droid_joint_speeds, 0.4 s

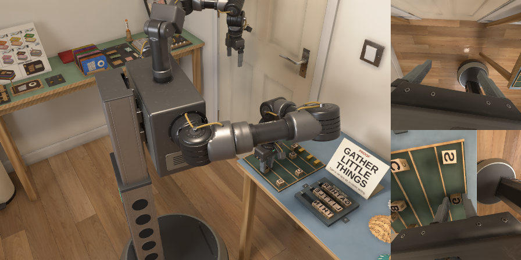R joints 96 17 -113 121 -69 -6 86, 407 -128 29, 0 0 -100, -96 -28 0, 31. L joints 124 48 -121 93 -84 22 130, 524 426 225, 0 0 -100, 0 -100 0, 110. Torso joints 676. Base. Camera -189 -1001 1070, 25 73 -63, 93 -36 -4

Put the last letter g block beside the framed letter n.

[-0.03, 0.00, -0.01, -0.03, 0.01, -0.03, -0.02, 0.72, 0.00, 0.00, 0.00, 0.00, 0.00, 0.00, 0.00, 0.00, 0.000, 0.000, 0.000, 0.000]
